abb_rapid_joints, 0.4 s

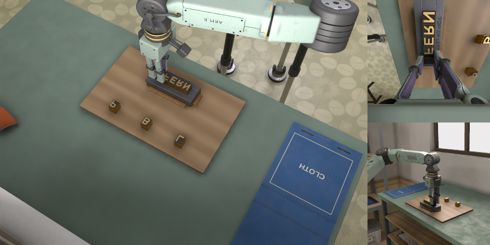R joints -14 111 85 108 69 88 -164, 563 -312 69, 0 0 -100, 94 -34 0, 23. Torso joints 565. Camera 1175 -147 926, -48 -8 -88, -18 98 1
MoveAbsJ [-14.5,110.9,84.9,108.5,68.5,87.9,-164.5], vmax, fine, tool0;
g_MoveTo 22.6;
Set_torso [564.9];

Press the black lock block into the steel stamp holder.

MoveAbsJ [-14.5,110.8,85.0,108.4,68.7,87.9,-164.3], vmax, fine, tool0;
g_MoveTo 14.6;
